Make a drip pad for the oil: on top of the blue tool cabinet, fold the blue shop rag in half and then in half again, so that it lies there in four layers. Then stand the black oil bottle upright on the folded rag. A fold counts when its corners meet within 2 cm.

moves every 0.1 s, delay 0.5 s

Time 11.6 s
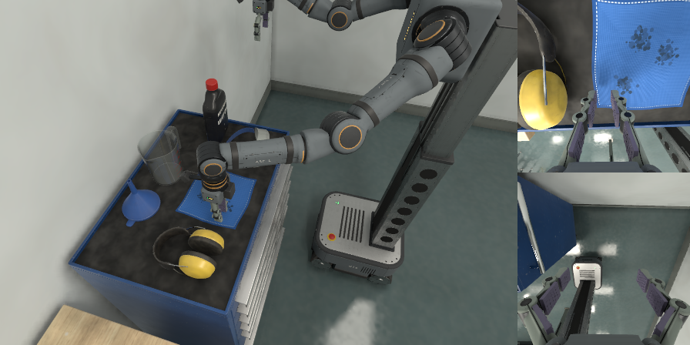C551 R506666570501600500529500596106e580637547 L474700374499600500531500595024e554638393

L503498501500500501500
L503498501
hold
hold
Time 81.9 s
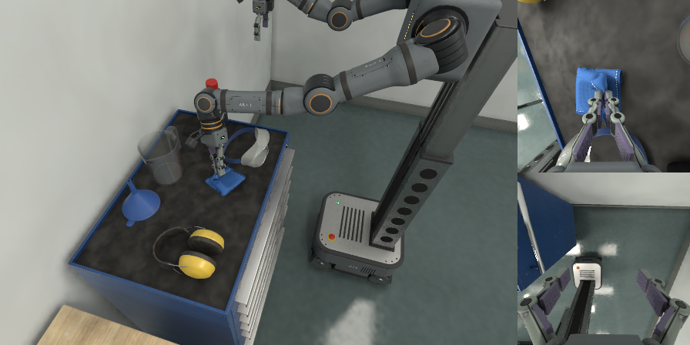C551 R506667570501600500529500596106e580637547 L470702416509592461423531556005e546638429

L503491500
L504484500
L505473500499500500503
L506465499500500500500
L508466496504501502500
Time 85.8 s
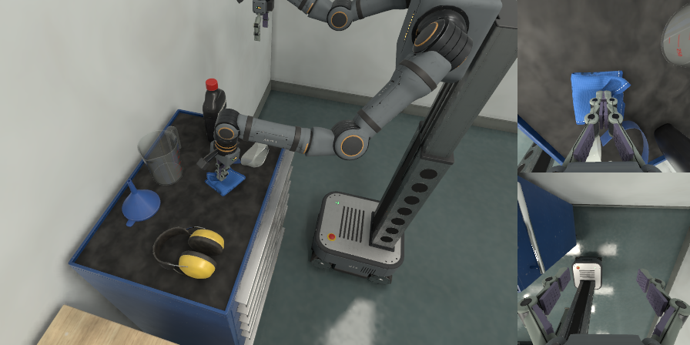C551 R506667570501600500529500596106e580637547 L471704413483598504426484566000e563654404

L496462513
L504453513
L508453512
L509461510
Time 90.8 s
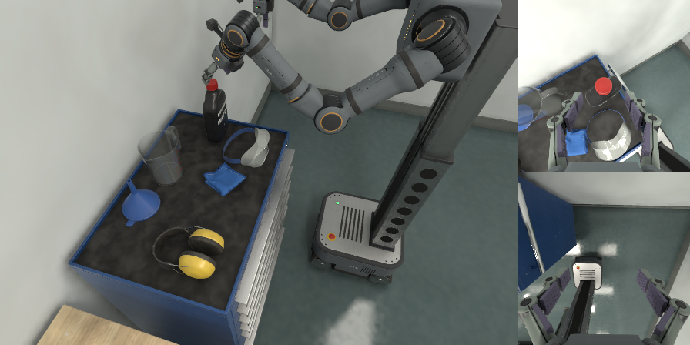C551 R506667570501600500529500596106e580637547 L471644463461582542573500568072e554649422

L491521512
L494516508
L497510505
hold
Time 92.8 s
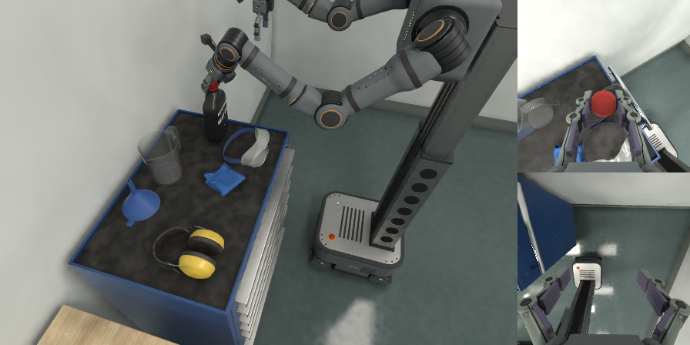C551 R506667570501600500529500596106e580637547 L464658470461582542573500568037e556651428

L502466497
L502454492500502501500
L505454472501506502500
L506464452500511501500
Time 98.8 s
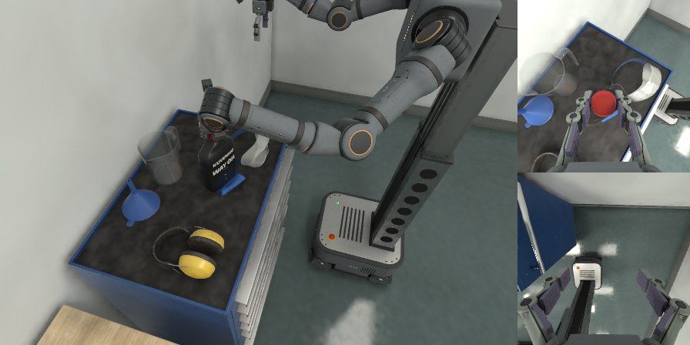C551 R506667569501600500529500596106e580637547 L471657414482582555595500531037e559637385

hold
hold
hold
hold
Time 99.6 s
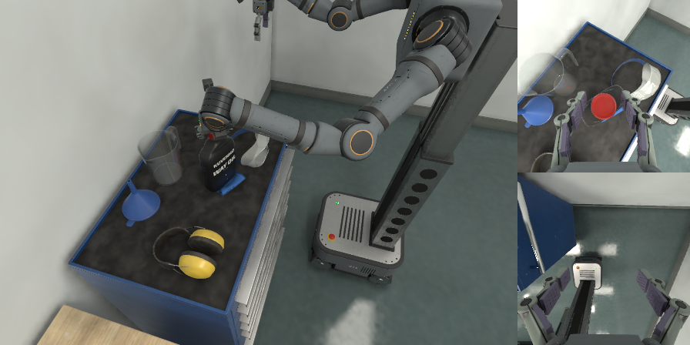C551 R507667570501600500529500596106e580637547 L471657414482582554595500531074e559637385

L505486493
L507477486
L509469481
L510465478
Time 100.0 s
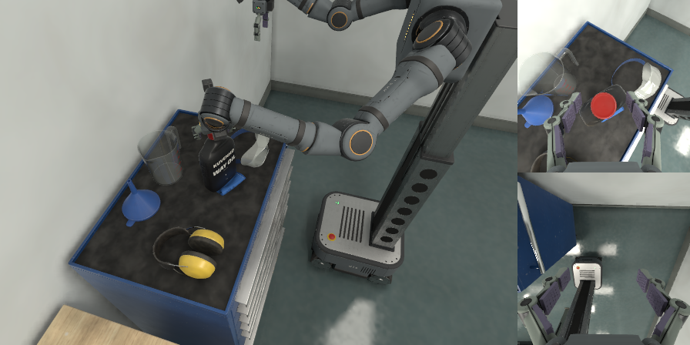C551 R506667570501600500529500596106e580637547 L471657414482582554595500531076e559637385

L510463477
L509467480
L508474484
L506483491
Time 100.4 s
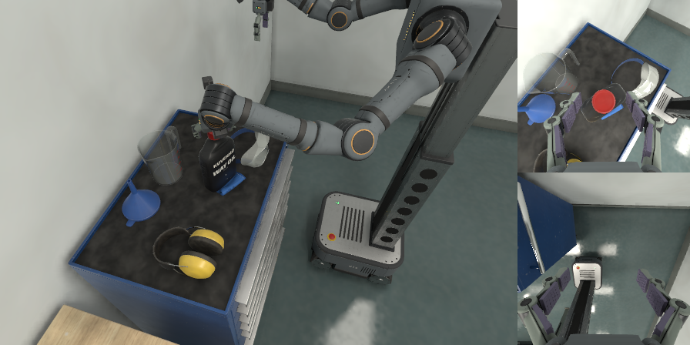C551 R506667570501600500529500596106e580637547 L472652410482582554595500531076e559635383

hold
hold
hold
hold
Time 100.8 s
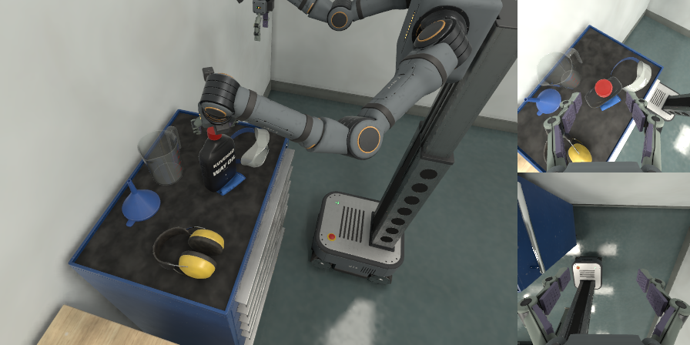C551 R506666569501600500529500596106e580637547 L475642404482582554595500531076e559629379

hold
hold
hold
hold
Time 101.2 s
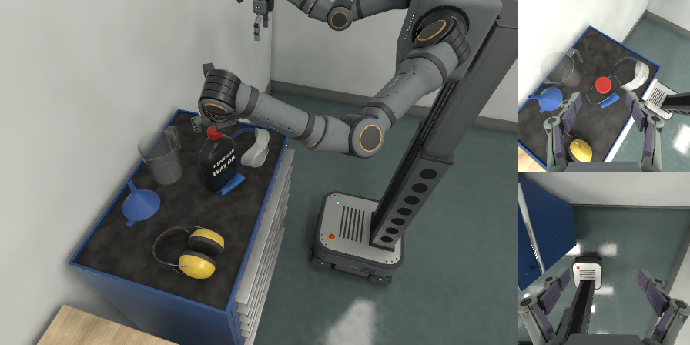C551 R506667570501600500529500596106e580637547 L475640402482582554595500531076e559628379

hold
hold
hold
hold
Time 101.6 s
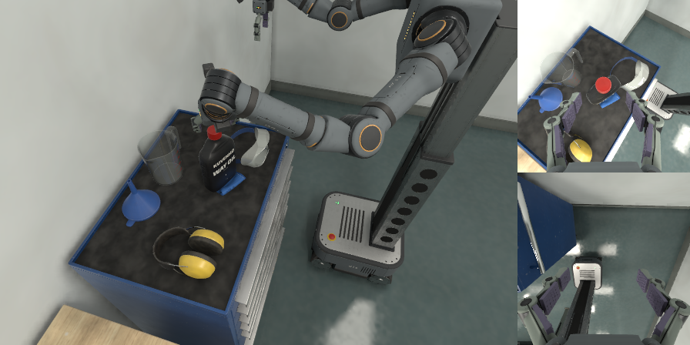C551 R506666570501600500529500596106e580637547 L475640402482582554595500531076e559628379

hold
hold
hold
hold
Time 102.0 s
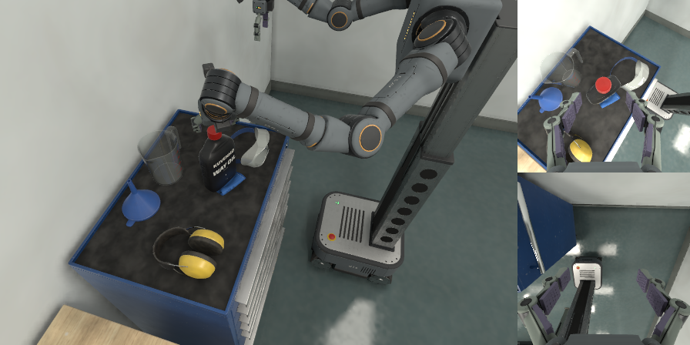C551 R506667570501600500529500596106e580637547 L475640402482582554595500531076e559628379

hold
hold
hold
hold
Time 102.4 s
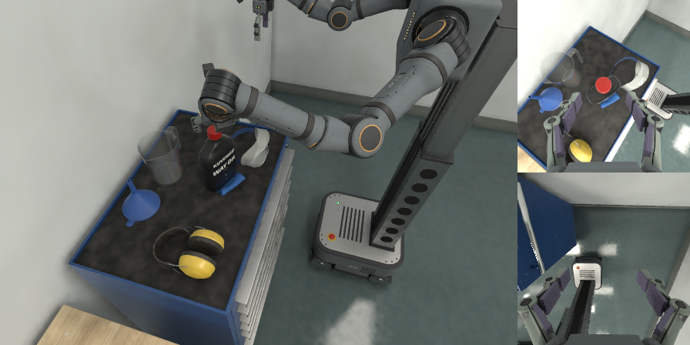C551 R506667570501600500529500596106e580637547 L475640402482582554595500531076e559628379

done
